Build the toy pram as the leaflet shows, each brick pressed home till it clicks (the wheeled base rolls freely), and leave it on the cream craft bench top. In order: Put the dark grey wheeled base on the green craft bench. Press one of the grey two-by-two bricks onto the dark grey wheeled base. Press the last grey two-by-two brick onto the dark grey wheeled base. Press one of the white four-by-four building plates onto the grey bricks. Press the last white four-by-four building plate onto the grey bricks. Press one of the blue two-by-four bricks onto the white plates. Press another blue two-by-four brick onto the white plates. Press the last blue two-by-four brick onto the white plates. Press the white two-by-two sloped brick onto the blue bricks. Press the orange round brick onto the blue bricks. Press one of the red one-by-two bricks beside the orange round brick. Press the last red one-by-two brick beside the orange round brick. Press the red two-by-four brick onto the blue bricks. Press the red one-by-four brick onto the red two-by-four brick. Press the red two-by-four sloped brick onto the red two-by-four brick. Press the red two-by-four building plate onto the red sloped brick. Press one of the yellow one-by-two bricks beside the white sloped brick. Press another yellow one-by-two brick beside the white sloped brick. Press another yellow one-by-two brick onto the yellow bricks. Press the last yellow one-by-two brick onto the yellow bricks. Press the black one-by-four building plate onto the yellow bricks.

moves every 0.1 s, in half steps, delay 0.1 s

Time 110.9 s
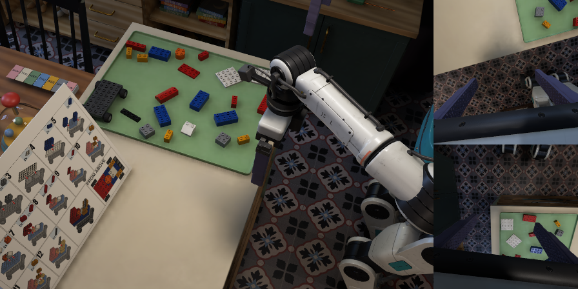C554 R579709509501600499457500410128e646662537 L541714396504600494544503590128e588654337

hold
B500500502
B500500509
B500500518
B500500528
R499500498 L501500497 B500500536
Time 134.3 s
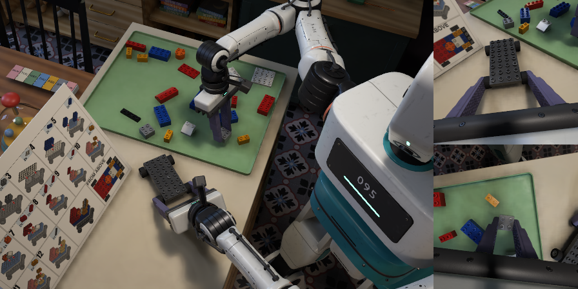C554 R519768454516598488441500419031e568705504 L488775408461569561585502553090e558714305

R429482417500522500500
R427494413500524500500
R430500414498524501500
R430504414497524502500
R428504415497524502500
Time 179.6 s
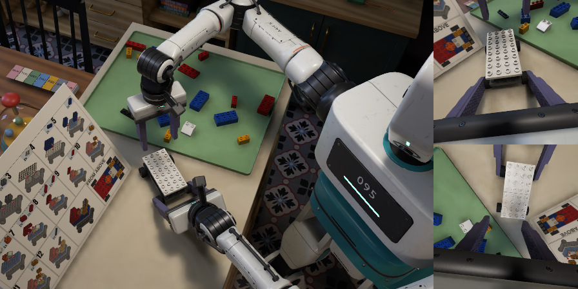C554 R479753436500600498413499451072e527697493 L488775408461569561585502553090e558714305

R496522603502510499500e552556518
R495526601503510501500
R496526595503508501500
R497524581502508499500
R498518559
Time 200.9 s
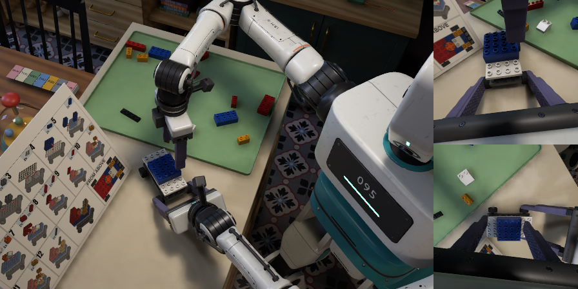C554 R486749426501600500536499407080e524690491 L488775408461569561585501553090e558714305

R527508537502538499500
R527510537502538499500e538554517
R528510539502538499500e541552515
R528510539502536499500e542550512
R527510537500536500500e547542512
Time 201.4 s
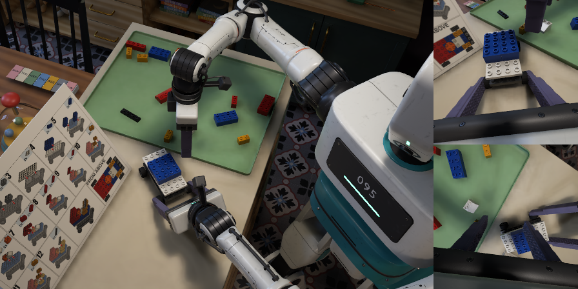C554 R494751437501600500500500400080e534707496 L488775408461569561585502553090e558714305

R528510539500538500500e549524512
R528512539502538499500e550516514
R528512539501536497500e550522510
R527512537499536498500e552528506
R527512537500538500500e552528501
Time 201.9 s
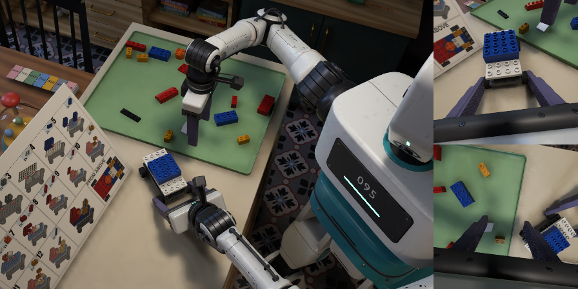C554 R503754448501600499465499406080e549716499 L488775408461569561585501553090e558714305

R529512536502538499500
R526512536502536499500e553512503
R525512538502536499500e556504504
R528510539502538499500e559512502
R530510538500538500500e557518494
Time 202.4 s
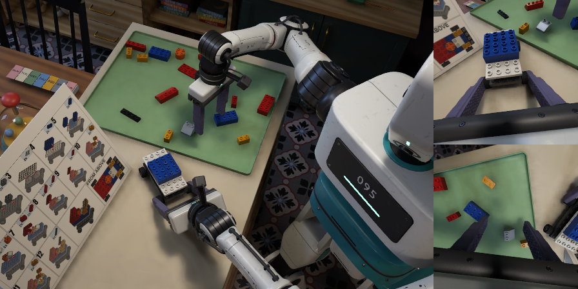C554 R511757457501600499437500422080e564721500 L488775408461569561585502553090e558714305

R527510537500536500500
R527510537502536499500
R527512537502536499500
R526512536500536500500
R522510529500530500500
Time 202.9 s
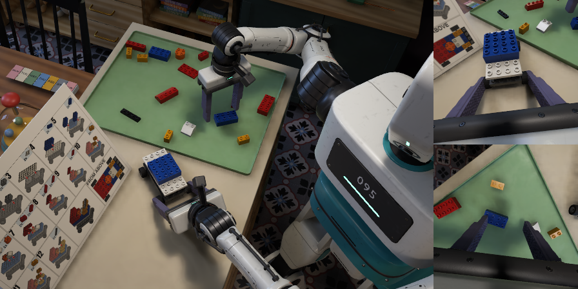C554 R520761468501600499412500452080e580726497 L488775408461569561585501553090e558714305

R516508523502522499500
R508504514502512499500
hold
hold
hold
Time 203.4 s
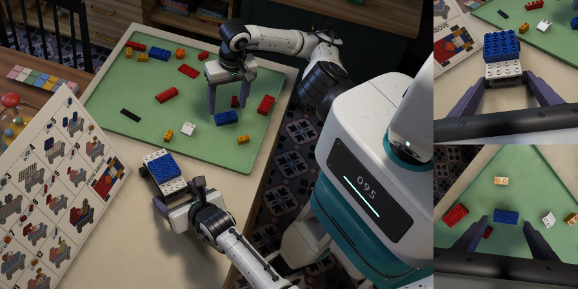C554 R524762473500600499405500468080e586728495 L488775408461569561585501553090e558714305

R502526499500500500500
R503548498
R504550500
R503538501
R502520499
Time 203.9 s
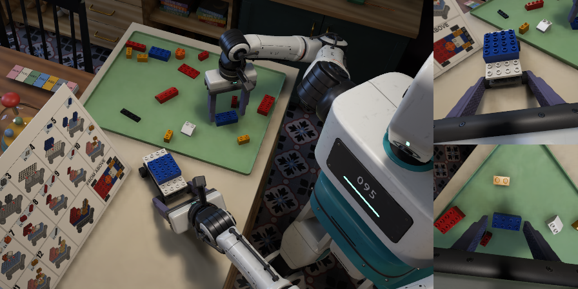C554 R525771473501600499405500468080e590729493 L488775408461569561585501553090e558714305

R502506499
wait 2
R500500500500500500460
R500500500500500500460
R500500500500500500460
hold
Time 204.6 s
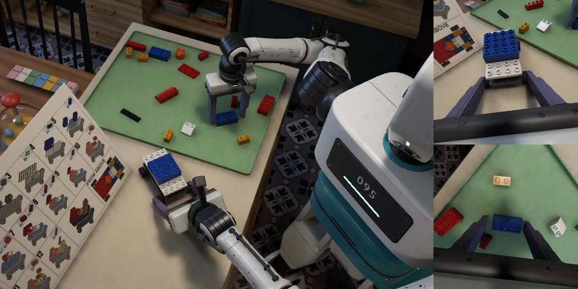C554 R525773473501600499405500468080e592730492 L488775408461569561585501553090e558714305

R500500500500500500460
R500500500500502500490
R500496500500502500490
R499472498500500500490
R494448494
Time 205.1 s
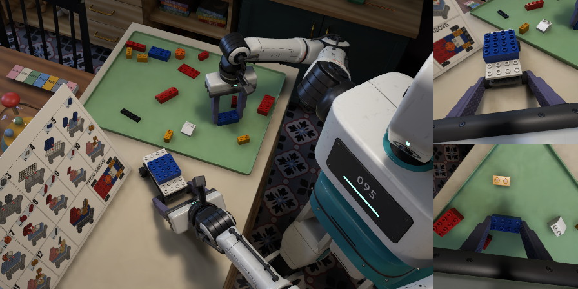C554 R525772473501600499405500469063e591730492 L488775408461569561585501553090e558714305

R480440467500496500500
R465444437500494500500e405472531
R453454418500492500500e381458531
R448466410499490498500e372456523
R446476406497490499500e370448508
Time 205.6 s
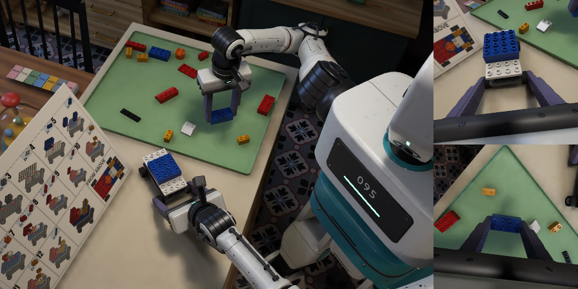C554 R518758461500600500406500465063e571724499 L488775408461569561585501553090e558714305

R445480407498490501500e375436498
R445480405498490501500e379424489
R448480401496492500500e385410476
R448480401496492500500
R448482401497490502500
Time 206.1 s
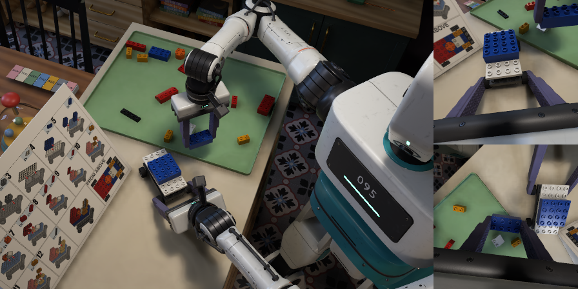C554 R503752436501600500410501457063e536703497 L488775408461569561585501553090e558714305

R446488402497490502500
R450494409498490501500
R460510429
R473522451496496500500e470464457
R486518476e489482481
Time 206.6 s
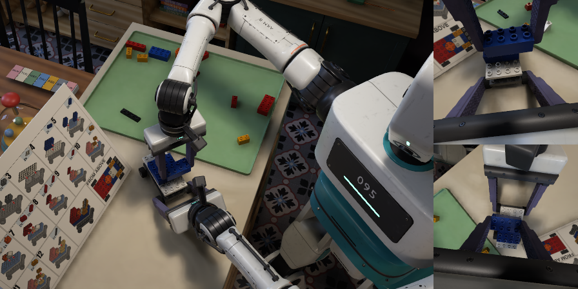C554 R490750412501600501414501450063e513679479 L488775408461569561585501553090e558714305

hold
hold
hold
R503510501
R504520500501498502500
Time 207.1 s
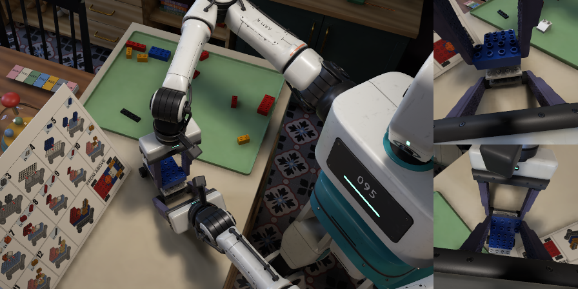C554 R488752409501600498414500449063e511676477 L488775408461569561585501553090e558714305

R504522500e498496497
R503518501e500490496
R501514502
R500510500
R498508501
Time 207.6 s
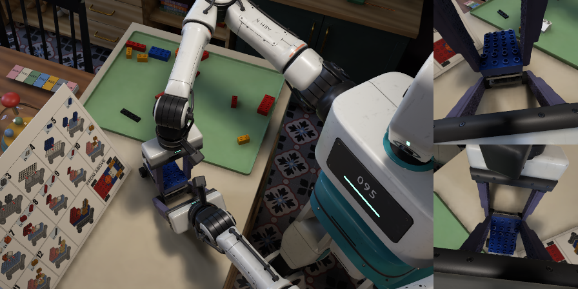C554 R489757409500600499414500448063e511675476 L488775408461569561585501553090e558714305

hold
R499502503
R501502502
R499502503
R497502502
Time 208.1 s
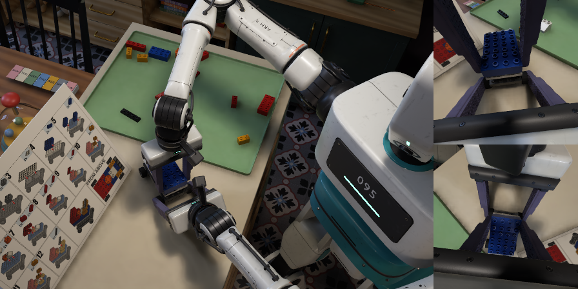C554 R489758409500600499414500448063e511676476 L488775408461569561585502553090e558714305

R496502500
R498502497
R500502496
R504500495
R503502498
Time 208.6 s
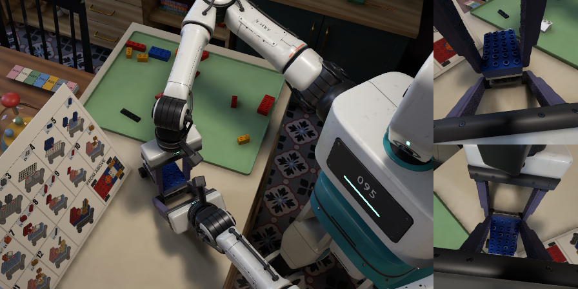C554 R489758409501600499414500448063e510675475 L488775408461569561585501553090e558714305

R502502503
R499502505499500498500
R498502504
R498502501
R502504499
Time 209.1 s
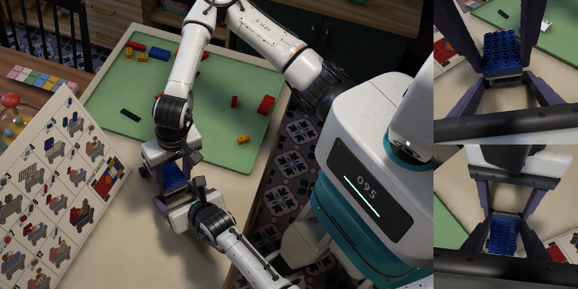C554 R489758409501600498414500448063e511676476 L488775408461569561585502553090e558714305

R502510499
R502514499
R503518501
R502522503
R501526502
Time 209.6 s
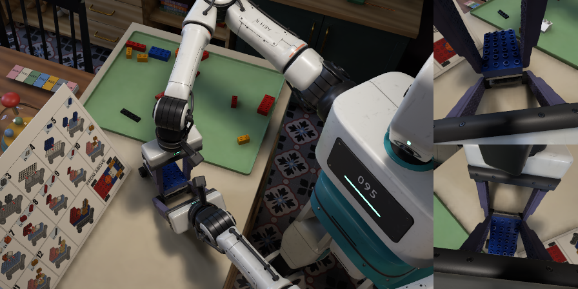C554 R489759409500600499414500448063e511676476 L488775408460569561585501553090e558714305

R503524501
R504522500
R505522501
R504522502
R502520503
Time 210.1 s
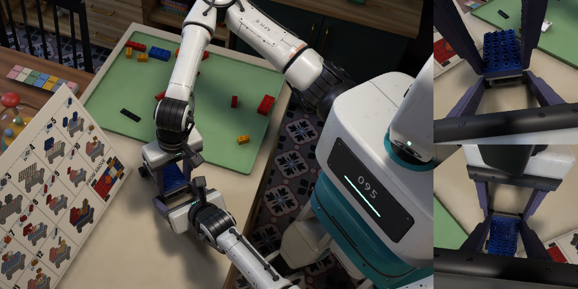C554 R489760409500600499414499448063e510676475 L488775408460569561585501553090e558714305

R501512502
R500504500
R500502500
hold
hold
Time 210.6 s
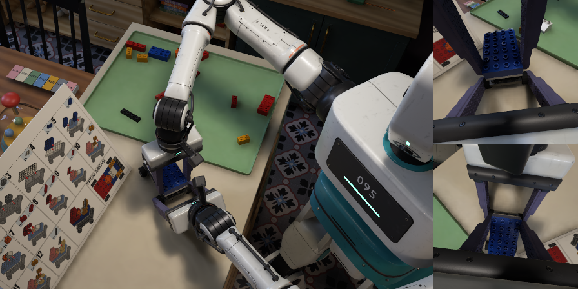C554 R489760409500600499414500448063e511676476 L488775408461569561585501553090e558714305

R500502500500500500514
R500502500500500500509
hold
hold
hold
hold
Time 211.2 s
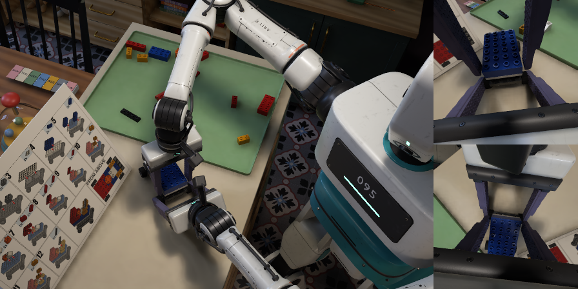C554 R489760409501600498414500448072e511676476 L488775408461569561585502553090e558714305

R500486500
R500462500
R499448517500504500500
R494448548500510500500
R489464579500514500500
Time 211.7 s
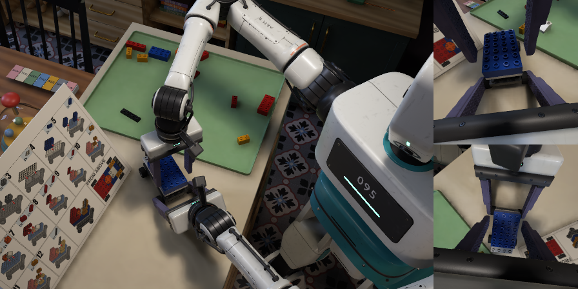C554 R489753410500600498414500449072e513675478 L488775408461569561585501553090e558714305

R485486595502518499500
R486504602502520499500
R487512603503520501500
R488514605503520501500e559592532
R487516606502522499500
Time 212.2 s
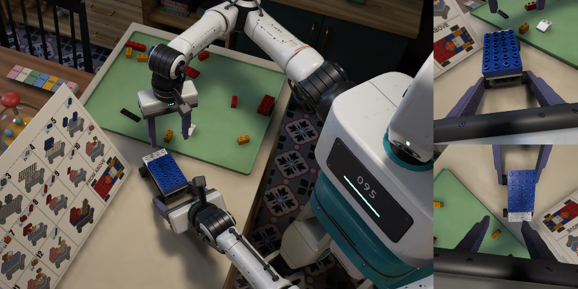C554 R486749437500600497406499466072e528697493 L488775408461569561585501553090e558714305

R488518608503522498500
R487516606504520500500e548540513
R487516606504520500500e544516515
R487516606503520501500e541506515
R487514606503520501500
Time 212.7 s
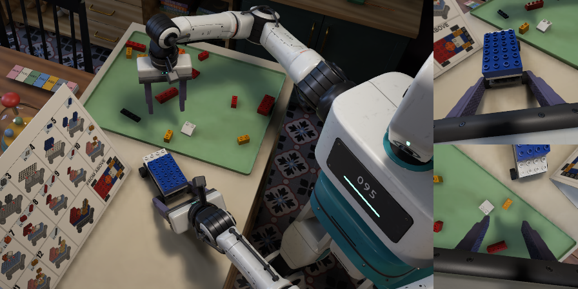C554 R483754465500600497401500485072e542712498 L488775408461569561585501553090e558714305

R485514607503522501500
R484514605503522501500
R485514604504520500500
R484512605504520500500
R484514605503520501500
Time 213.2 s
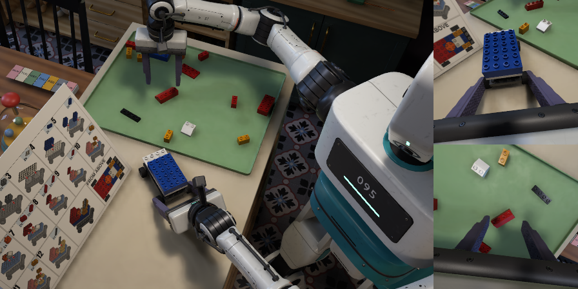C554 R480757493500600497400500504072e548715499 L488775408461569561585501553090e558714305

R482514606503520501500
R484512605503522501500
R483512604503522501500
R483512604504520502500
R484512594505516501500
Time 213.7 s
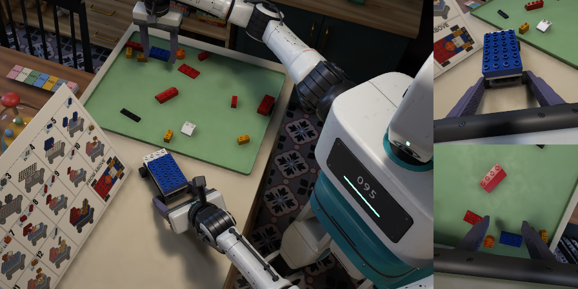C554 R476761520500600497403501523072e544711499 L488775408461569561585501553090e558714305

R487510575504514500500
R490504550503510501500
R494500525
hold
hold
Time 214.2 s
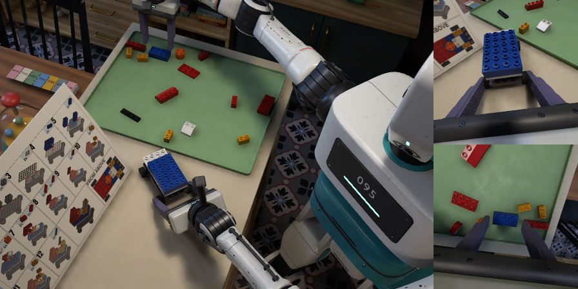C554 R474763533500600497405501532072e536704497 L488775408461569561585501553090e558714305

R501500502503500501500
R501500502
hold
R500512500
R501534502500498500500
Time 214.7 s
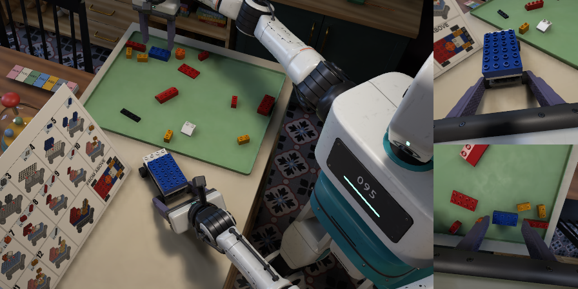C554 R474763534499600499405500532072e537705497 L488775408461569561585501553090e558714305

R501546502
R501544502500498500500
R501530502
R500514500
hold
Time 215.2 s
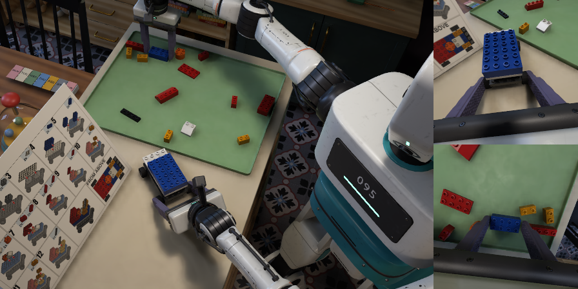C554 R474773534500600499405500530072e537707497 L488775408461569561585501553090e558714305

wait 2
R500500500500500500460
R500500500500500500460
R500500500500500500460
hold
R500498500500500500460
R500498500500500500490
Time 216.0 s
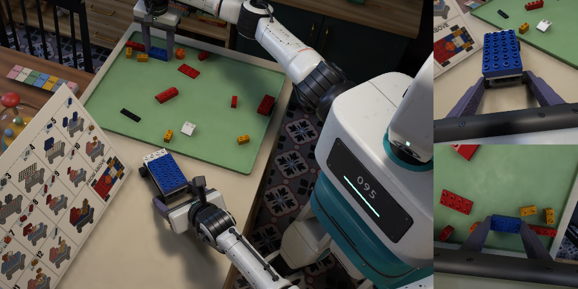C554 R474773534500600499405500530063e537707497 L488775408461569561585501553090e558714305

R500486500500500500490
R500462500500500500490
R501446483500496500500
R502442450500488500500
R503452424500482500500
